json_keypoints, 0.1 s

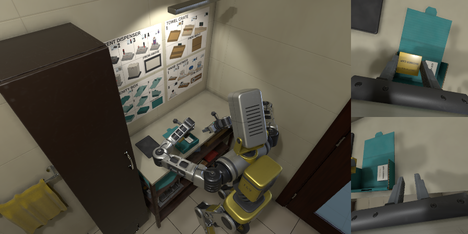R 450 -130 900, 61 24 -75, 22 -97 -13, 24. L 496 68 911, 36 4 -93, 11 -99 0, 49. Base. Camera -257 662 2032, 58 -43 -69, -60 -80 0
{"right": {"points": [376.0, -158.8, 990.5, 444.9, -109.0, 903.0, 454.3, -151.3, 897.3]}, "left": {"points": [453.0, 62.4, 1023.2, 500.0, 33.2, 911.3, 492.7, 101.8, 911.6]}, "base": [0.0, 0.0, 0.000]}

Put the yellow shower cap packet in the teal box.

{"right": {"points": [376.1, -158.7, 990.4, 444.9, -108.9, 902.9, 454.3, -151.1, 897.1]}, "left": {"points": [438.0, 47.5, 1012.7, 484.1, 18.8, 900.6, 477.4, 84.9, 900.6]}}
